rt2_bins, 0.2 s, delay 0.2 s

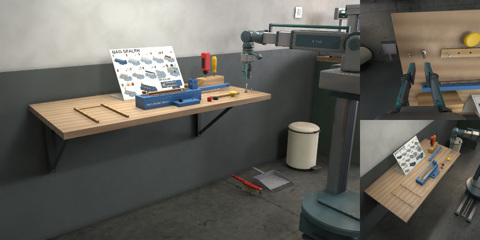R 205 -564 916, 1 0 -100, 100 0 1, 22. Base. Camera 1687 867 1227, -55 -79 -27, -82 58 -1

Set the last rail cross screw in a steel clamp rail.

0 124 128 119 128 128 128 197 128 128 128
